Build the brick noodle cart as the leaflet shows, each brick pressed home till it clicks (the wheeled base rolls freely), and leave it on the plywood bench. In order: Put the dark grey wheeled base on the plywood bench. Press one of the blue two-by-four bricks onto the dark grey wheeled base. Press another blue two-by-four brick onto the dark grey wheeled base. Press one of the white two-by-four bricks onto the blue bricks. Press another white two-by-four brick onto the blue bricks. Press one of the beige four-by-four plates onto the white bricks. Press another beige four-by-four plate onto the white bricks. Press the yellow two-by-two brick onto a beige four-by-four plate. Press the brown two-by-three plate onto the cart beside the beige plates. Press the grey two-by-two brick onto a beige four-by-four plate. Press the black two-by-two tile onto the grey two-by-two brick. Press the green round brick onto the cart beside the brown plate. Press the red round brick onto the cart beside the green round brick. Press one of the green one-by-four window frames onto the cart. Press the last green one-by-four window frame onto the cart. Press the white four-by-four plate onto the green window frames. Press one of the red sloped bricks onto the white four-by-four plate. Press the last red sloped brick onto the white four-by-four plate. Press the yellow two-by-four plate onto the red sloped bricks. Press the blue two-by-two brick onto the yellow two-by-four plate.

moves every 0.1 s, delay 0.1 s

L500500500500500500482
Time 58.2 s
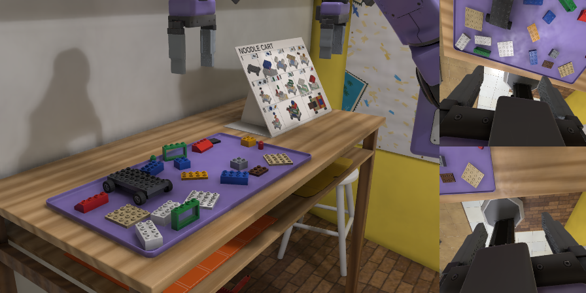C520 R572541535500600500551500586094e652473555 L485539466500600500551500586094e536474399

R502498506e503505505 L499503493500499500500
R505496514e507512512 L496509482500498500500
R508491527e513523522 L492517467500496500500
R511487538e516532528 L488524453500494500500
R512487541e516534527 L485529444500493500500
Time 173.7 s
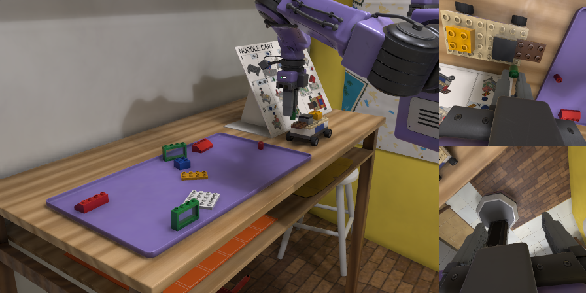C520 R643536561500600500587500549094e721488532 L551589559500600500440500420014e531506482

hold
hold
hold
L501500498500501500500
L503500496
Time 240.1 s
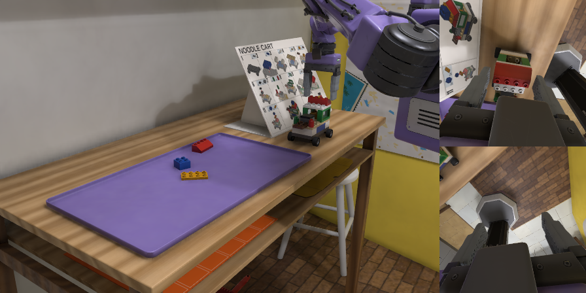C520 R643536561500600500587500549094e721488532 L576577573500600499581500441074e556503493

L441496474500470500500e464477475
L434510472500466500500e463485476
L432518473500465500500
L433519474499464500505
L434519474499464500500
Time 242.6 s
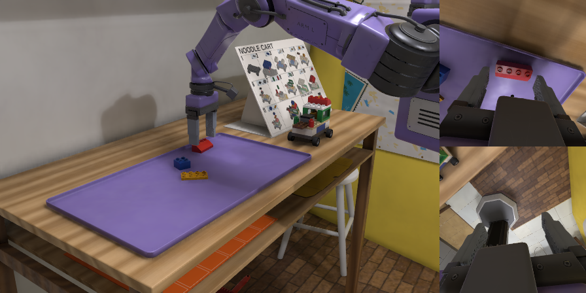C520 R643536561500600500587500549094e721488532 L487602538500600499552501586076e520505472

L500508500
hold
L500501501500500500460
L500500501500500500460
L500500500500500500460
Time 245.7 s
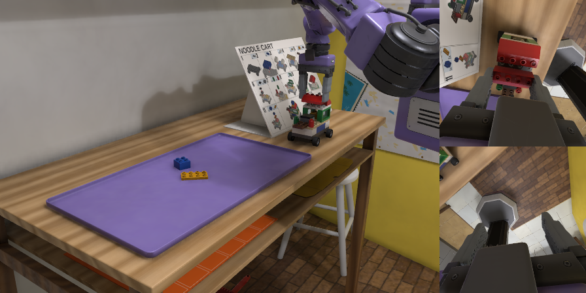C520 R643536561500600500587500549094e721488533 L570578565500600500580500440062e548497488

L503502502
L506504504
L507503505499500500500
L505502504
L502502503
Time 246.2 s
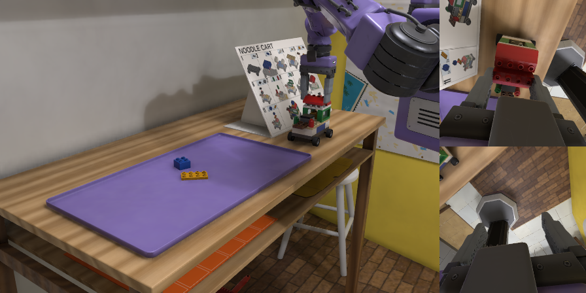C520 R643536561500600500587500549094e721488532 L572579566500600500580500440062e549498490

L500504501
L499504500
L500503499
L501502499
L502502499
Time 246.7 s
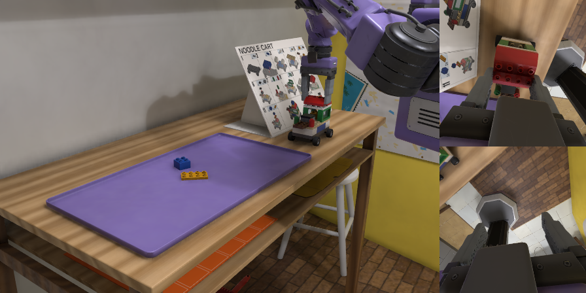C520 R643536561500600500587500549094e721488532 L572580567500600499580500440062e550499490

L501502499
L500502499
L499501500
L499501501
L499501501
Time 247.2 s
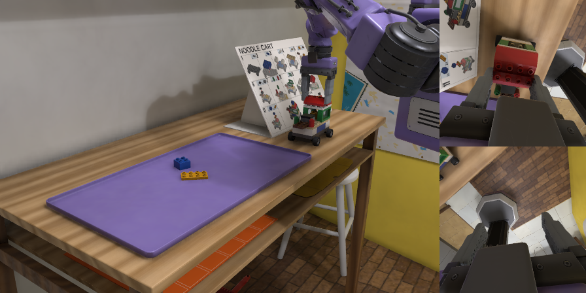C520 R643536561500600500587500549094e721488533 L572580567499600500580500440062e550499490

hold
hold
L499503500
L499505499
L499510499
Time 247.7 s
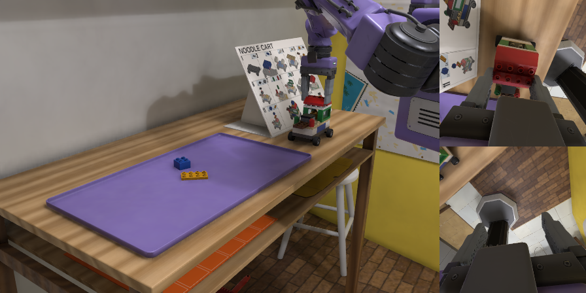C520 R643536561500600500587500549094e721488532 L572580567500600499580500440062e550500490

L500515499499500500500
L500516499498500500500
hold
hold
hold
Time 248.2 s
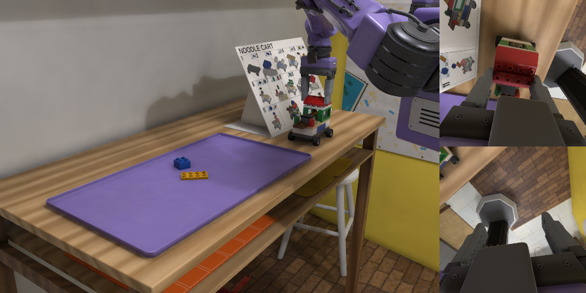C520 R643535560500600500587500549094e721488533 L572580567500600500580500441062e550500491

hold
hold
hold
hold
hold
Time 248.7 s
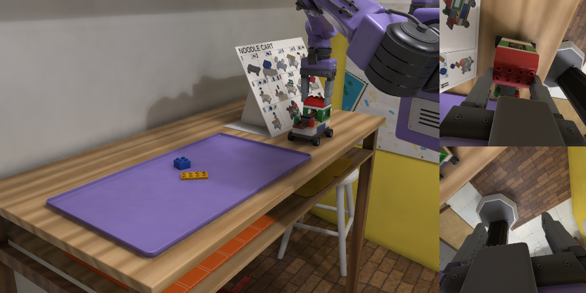C520 R643535561500600500587500549094e721488533 L572581567500600500581500441062e550500491

hold
hold
L499505499499500500500
L499499500500500500500
L500498500
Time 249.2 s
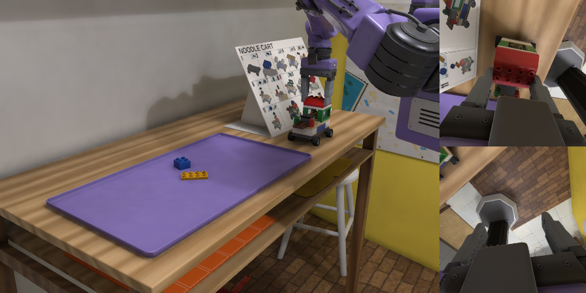C520 R643535561500600500587500549094e721488533 L572581567500600500581500441062e550500491

L500498500500500500515
L500498499500500500512
hold
hold
L500499501
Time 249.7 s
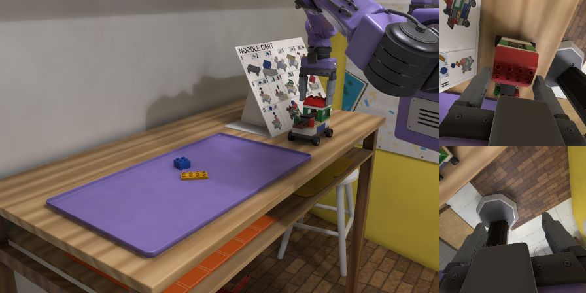C520 R643535561500600500587500549094e721488532 L572581567500600499581500441074e550499490

L500494501
L500487500
L500482499
L500482499
L501488500
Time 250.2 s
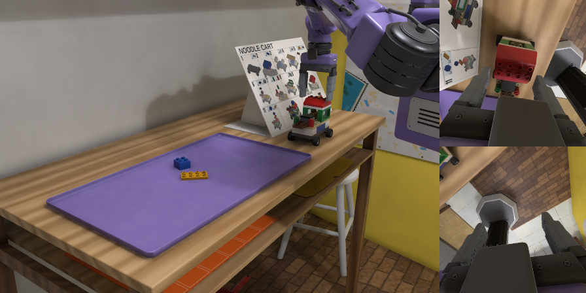C520 R643536561500600500587500549094e721488532 L572577567500600499581500441074e550498489

L500495500500500500460
L499500499500500500460
L498501497500500500460
L498500497500500500466
hold
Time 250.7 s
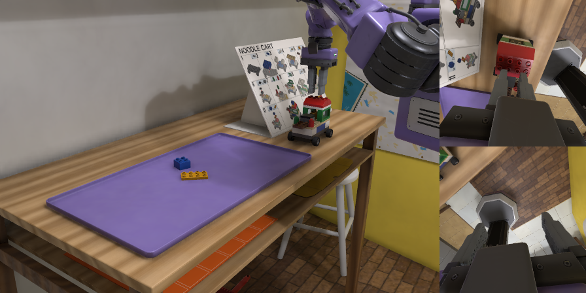C520 R643536561500600500587500549094e721488532 L572574567500600500581500441017e550496489

hold
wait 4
L500501499
hold
hold
hold
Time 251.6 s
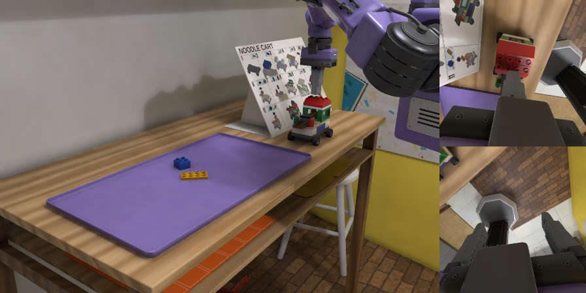C520 R643536561500600500587500549094e721488532 L572574566500600500581500441000e550496488

L499504500
L499508501
L499510501
L500509501
L500510500
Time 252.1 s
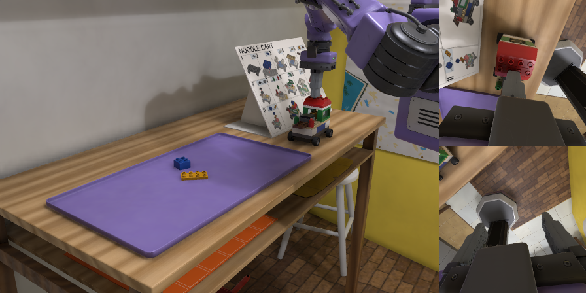C520 R643536561500600500587500549094e721488532 L571577567500600500581500441000e550497489

L500511499499501500500
L500513499
L501515499
hold
hold
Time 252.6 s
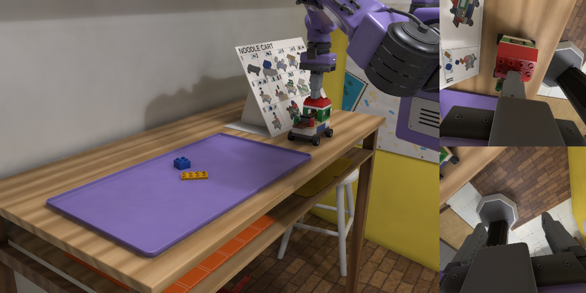C520 R643535561500600500587500549094e721488533 L572577567500600501581500441000e550498489

hold
hold
L500516498497500500500
L500517498
L500518498
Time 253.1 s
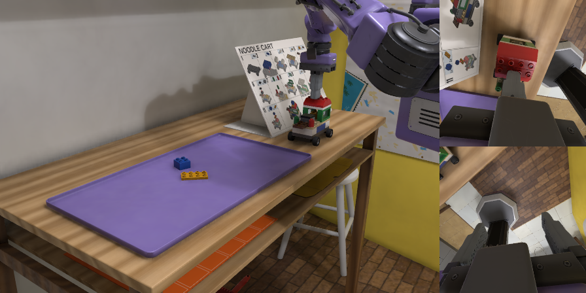C520 R643535561500600500587500549094e721488533 L572577567500600501581500441000e550498489

hold
hold
L500519498
hold
hold
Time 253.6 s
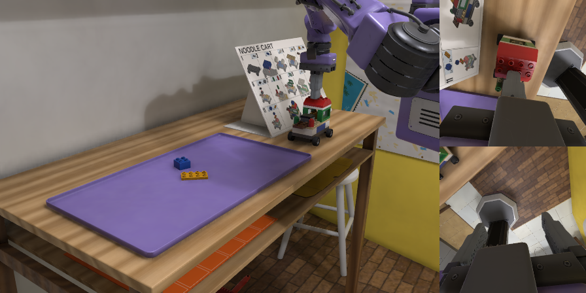C520 R643535560500600500587500549094e721488533 L572577567500600501581500441000e550498489

hold
hold
L501510499e500506502
L501501500498500501500e500501500
L501494500
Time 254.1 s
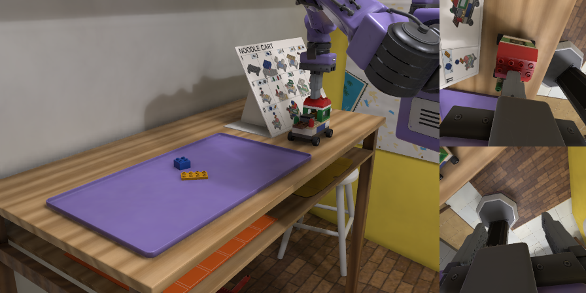C520 R643535561500600500587500549094e721488533 L571577567500600500581500441000e550498489

L500490499
L500490499
hold
hold
L500500500
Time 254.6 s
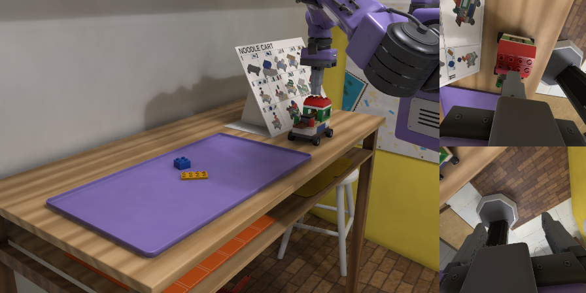C520 R643535561500600500587500549094e721488532 L572574567500600499581500441000e550497489

hold
hold
L500498500
L500497500
L500497500
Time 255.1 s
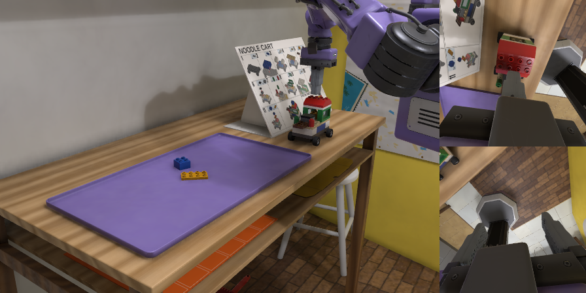C520 R643535561500600500587500549094e721488532 L572574567500600499581500441000e550496489

L500498500501500500540
L500499500501500500540
L500500500500501500540
L500501499500501500540
L500501500500500500534
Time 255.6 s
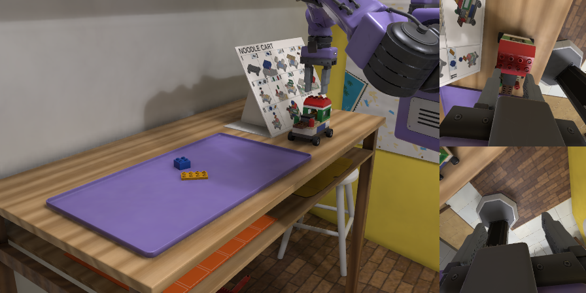C520 R643536561500600500587500549094e721488532 L572573567500600500580500440055e550496488

L500500500
hold
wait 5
L499503498500502500500
L498507497500503500500
L498515497
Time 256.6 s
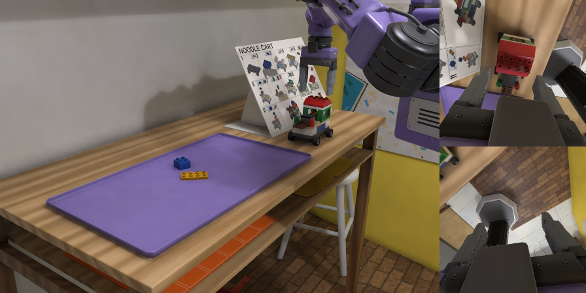C520 R643536561500600500587500549094e721488532 L572573567500600500580500440074e550496488

L499520499
L500518499
L500511500
L500504499
hold
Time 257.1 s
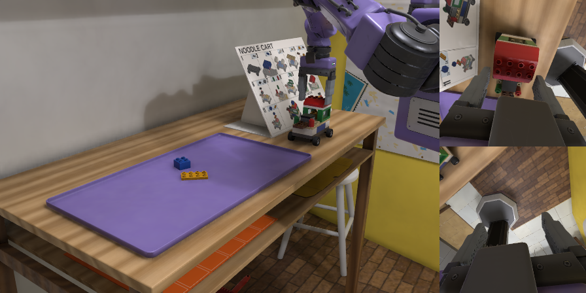C520 R643536561500600500587500549094e721488532 L571580566500600500579500439074e549498489

L500500499
hold
L500500500500500500460
L500500500500500500460
L500500500500500500460
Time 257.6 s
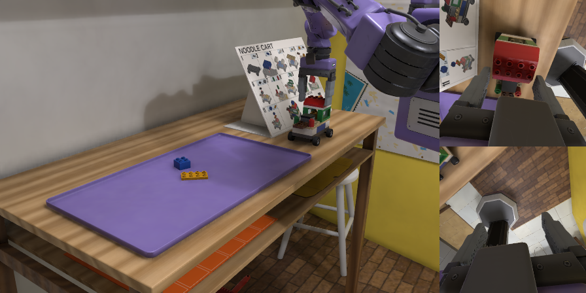C520 R643536561500600500587500549094e721488532 L571581566499600500579500439063e549498489

L500500500500500500490
L500499500500500500490
L500496500500500500490
L501492500
L500492500500499500500
L500495499500497500500
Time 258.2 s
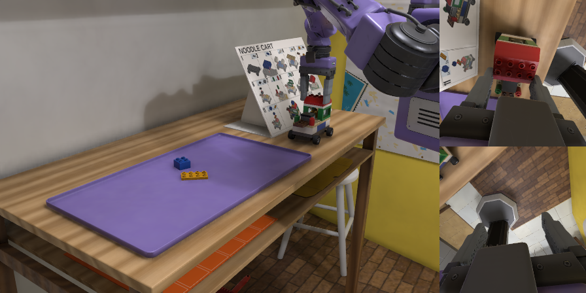C520 R643536561500600500587500549094e721488532 L571579566500600500579500439062e549498489

L500498499
hold
hold
L499498500
L499496500500499500500
L500495499
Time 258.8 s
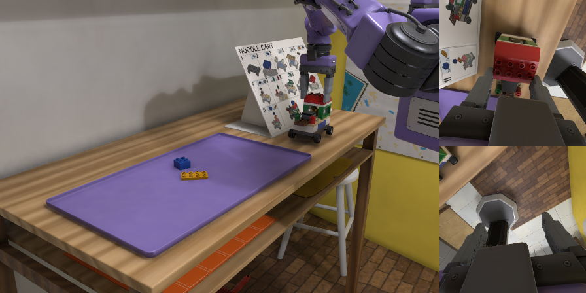C520 R643536561500600500587500549094e721488532 L571579566500600500581500441062e549497489

hold
L500498500
L501499502
L501501502
L501503501
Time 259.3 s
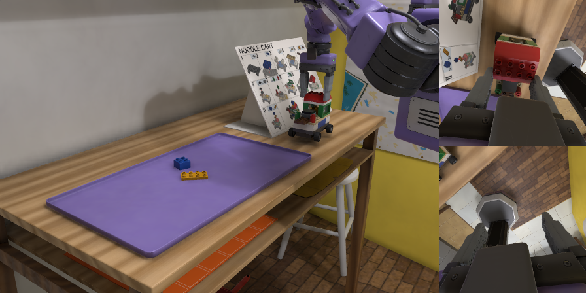C520 R643536561500600500587500549094e721488532 L571577566500600500581500441062e549497489

L500503500
L500502500
L501501499
L502501499
L501501499
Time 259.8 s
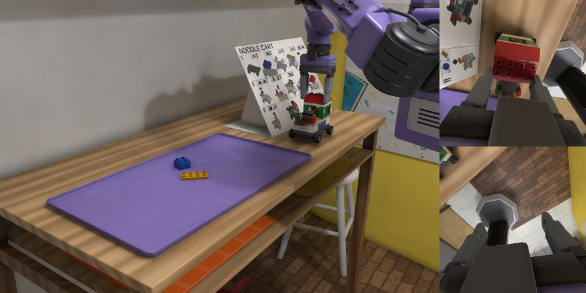C520 R643536561500600500587500549094e721488532 L571579566500600500581500441062e550497489

L500501500
L498501500
L498501501
L498501501
hold
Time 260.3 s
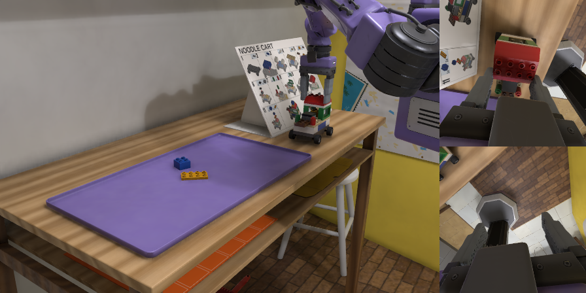C520 R643536561500600500587500549094e721488532 L571580566500600500581500441062e550498489

L499500500
hold
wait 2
L501502500
L502505500
L501510499499500500500
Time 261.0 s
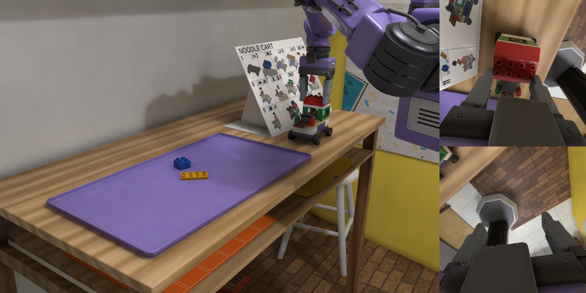C520 R643536561500600500587500549094e721488532 L571581567500600500581500441062e550498490

L501513499
L500514498
hold
L501514499
hold
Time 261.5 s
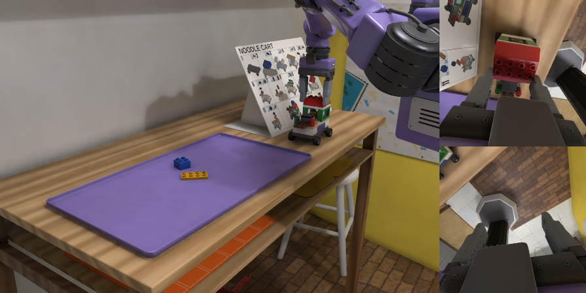C520 R643535561500600500587500549094e721488533 L571581567500600500581500442062e550499490

hold
hold
hold
hold
hold
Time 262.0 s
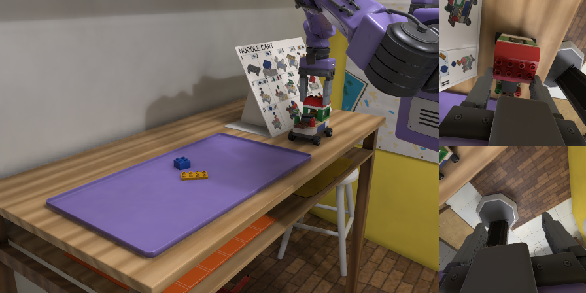C520 R643535561500600500587500549094e721488533 L571581567500600500581500442062e550499490

L500515499
L500517499
hold
L500518499498500501500
hold
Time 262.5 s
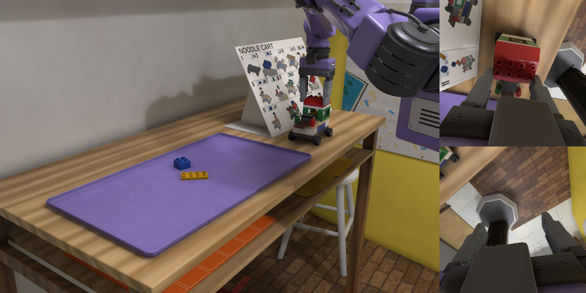C520 R643535560500600500587500549094e721488533 L571581567500600500581500442063e550499490

hold
hold
hold
L499509498
L499502498499500501500
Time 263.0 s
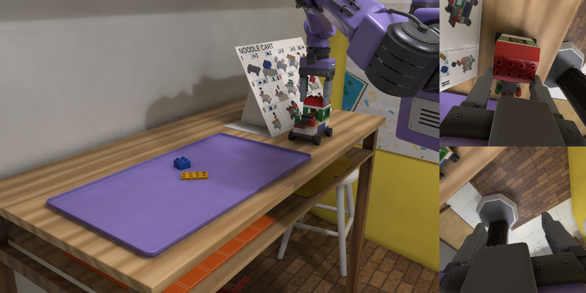C520 R643535560500600500587500549094e721488533 L571581567500600500581500442062e550500490

L499500499
L499501500500500501514
L499501499500500501511
hold
hold
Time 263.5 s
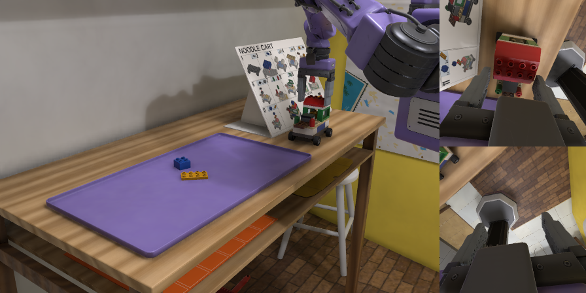C520 R643536561500600500587500549094e721488532 L571581567499600500581500442073e550498490

L500499500
L501493500
L501487500
L501483500
L500484500
L500489501
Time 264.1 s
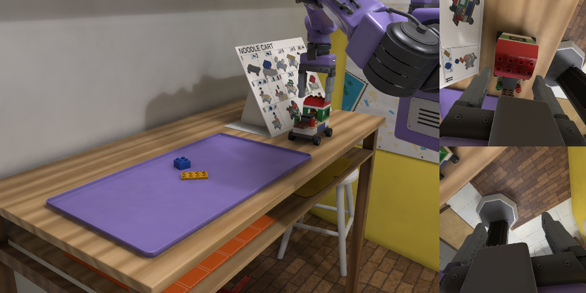C520 R643536561500600500587500549094e721488532 L571577567499600500581501442073e550496489

L500495501500500500460
L501500503500500499460
L502501505500500499460
L502501505500500500460
hold
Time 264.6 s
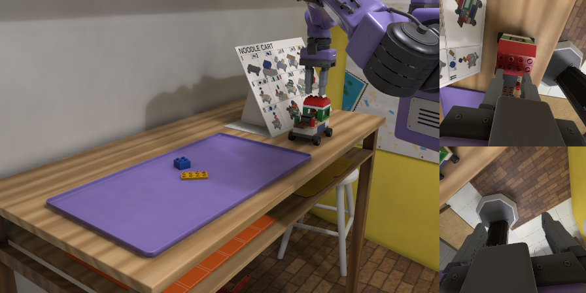C520 R643536561500600500587500549094e721488532 L571575568500600500581500442032e551496489

hold
hold
L499503498
L499506496
L500509496
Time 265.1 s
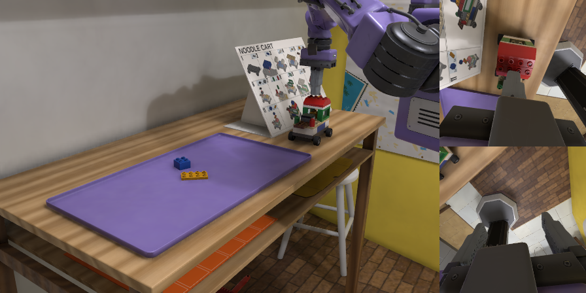C520 R643536561500600500587500549094e721488532 L572575568499600500581501442000e552497490

L500509498
L500510500499500500500
L500511500
L500514500
L499516500498500500500
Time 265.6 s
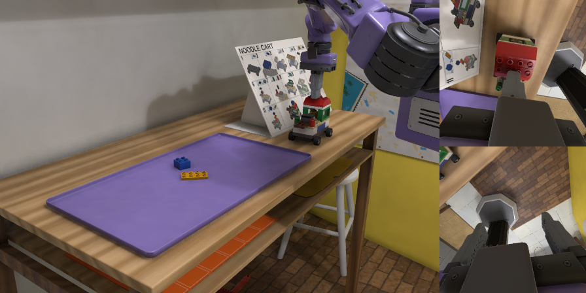C520 R643535561500600500587500549094e721488532 L572577568500600500581501442000e551497490

L499517499
hold
hold
hold
hold
L500518499497500500500
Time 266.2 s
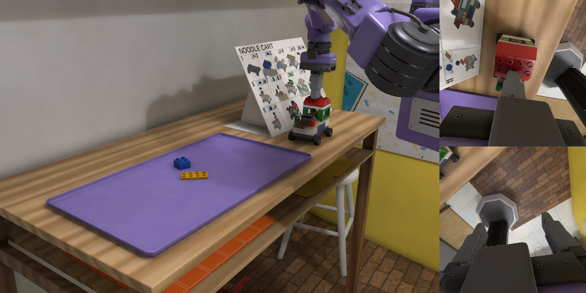C520 R643535560500600500587500549094e721488533 L572577568500600501581500442000e551498490

hold
hold
L499519499
hold
hold
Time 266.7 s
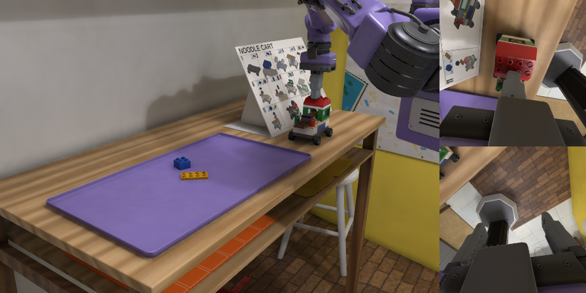C520 R643535560500600500587500549094e721488533 L572577568500600501581500442000e551498490

L499510499498500501500e498505501
L499501499
L500495499
L500489499499500500500
L501489499
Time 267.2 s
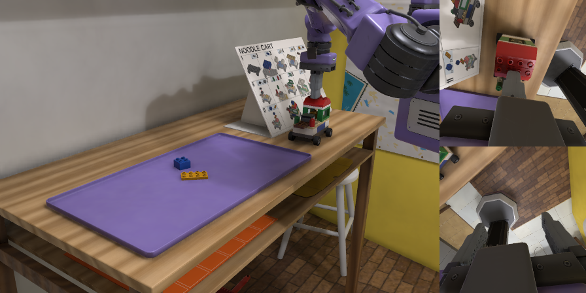C520 R643536561500600500587500549094e721488532 L571577567500600500581500442000e550498489

hold
hold
hold
hold
L493494494500503500500
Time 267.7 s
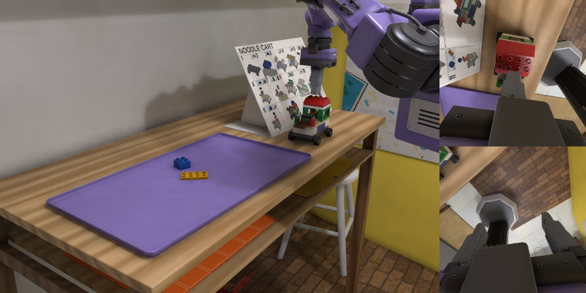C520 R643535561500600500587500549094e721488532 L572574567500600500581500442000e550497489

L484490485500506500500
L468494471500509500500
L455505459500512500500
L447513452500514500500e451489460
L445516449500515500540e451496457
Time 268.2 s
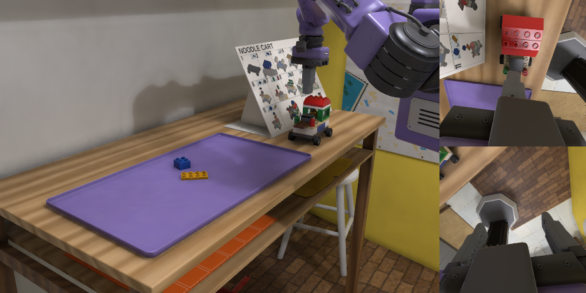C520 R643536561500600500587500549094e721488532 L562573559500600500575500434000e541491481

L445517449499515500540e453501455
L446517449499515500540e458505454
L446516449499514500510e461508451
L446515448499514500500e464511448
L445514448499515501500e468514446
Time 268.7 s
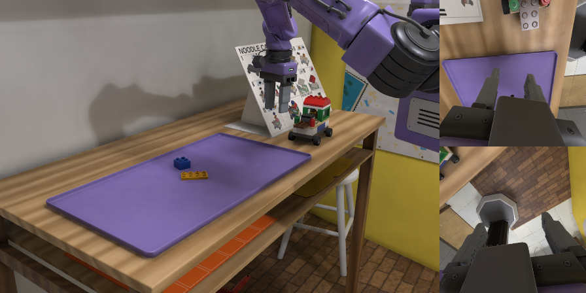C520 R643536561500600500587500549094e721488532 L536580535500600500557500418044e519491460

L445514448499515501500e472518445
L445515449499515501500e476522444
L446515449499514500500
L445515449499514500500
L445516449499515500500
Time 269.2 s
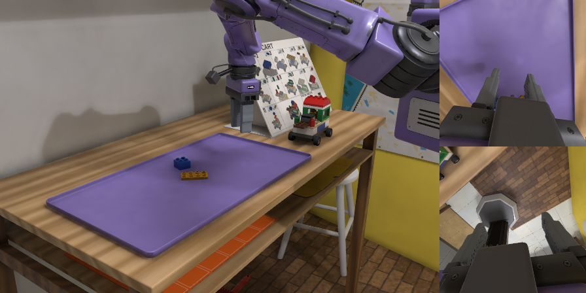C520 R643536561500600500587500549094e721488532 L511586512500600501536501407044e506500434

L446517451499515501500e493536450
L449519453499514501500e497536455
L461522464499510501500
L474524476499507501500
L488518489
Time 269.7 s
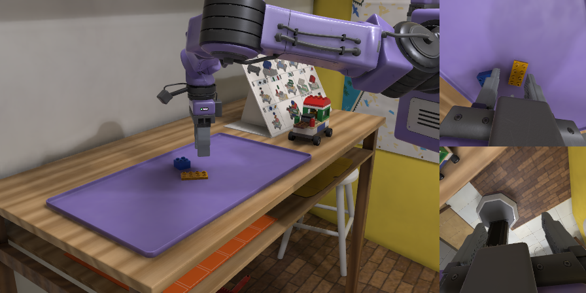C520 R643536561500600500587500549094e721488532 L487594491500600501515501401044e503515412

hold
hold
L500500499500500500500
hold
hold
